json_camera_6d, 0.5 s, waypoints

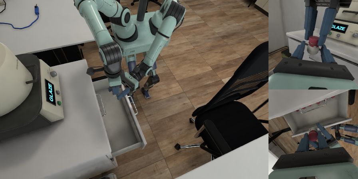R -91 -4 676, -5 53 85, -24 -83 50, 31. L -95 17 706, -70 59 -41, -72 -61 34, 55. Camera 1496, 5 -53 -85
{"right": {"position": [-0.091, -0.004, 0.676], "rotation": [-0.970, 0.181, -0.166, -0.240, -0.831, 0.501], "gripper": 0.031}, "left": {"position": [-0.095, 0.017, 0.706], "rotation": [0.046, -0.530, -0.847, -0.717, -0.607, 0.342], "gripper": 0.055}}

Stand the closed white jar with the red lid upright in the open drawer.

{"right": {"position": [-0.091, -0.004, 0.676], "rotation": [-0.961, 0.207, -0.182, -0.272, -0.825, 0.496], "gripper": 0.000}, "left": {"position": [-0.075, 0.000, 0.719], "rotation": [0.045, -0.528, -0.848, -0.730, -0.597, 0.333], "gripper": 0.071}}
